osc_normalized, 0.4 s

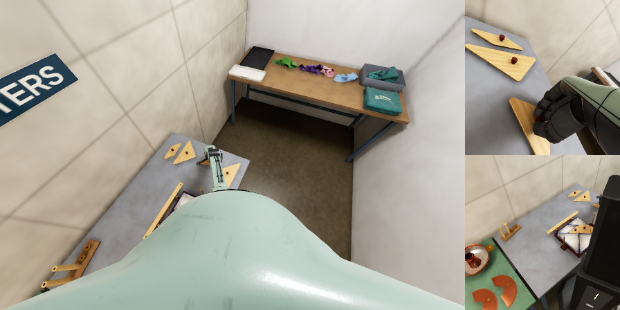R 671 155 852, 0 0 -100, 95 32 0, 11, tips 20 39 149, 31 68 151, 8 70 150, -13 49 80. Base. Camera 99 -1 1808, 54 -1 -84, -1 -100 0

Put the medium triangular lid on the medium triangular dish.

[0.000, 0.000, 0.000, 0.000, 0.000, 0.000, 1.00, 0.010, 0.070, -0.027, -0.011, -0.030, -0.016, -0.006, -0.023, -0.021, 0.000, 0.000, -0.026, 0.000, 0.000, 0.000]
